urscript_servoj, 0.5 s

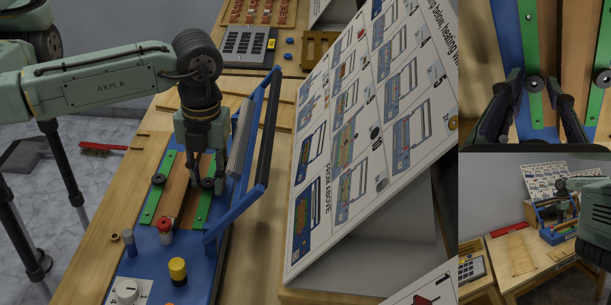R joints 83 103 -83 106 104 -93 120, 646 -225 87, 1 -1 -100, -100 9 -1, 34. Torso joints 599. Base. Camera 793 -822 660, -13 76 -64, 99 14 -4
servoj([1.4452, 1.8049, -1.4461, 1.8568, 1.8201, -1.6202, 2.0977])
rq_move(183)
set_torso([0.599])
set_base([0.000, 0.000, 0.0000])

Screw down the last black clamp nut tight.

servoj([1.4360, 1.7624, -1.4155, 1.8552, 1.7982, -1.6604, 1.6587])
set_base([0.000, 0.000, -0.0002])
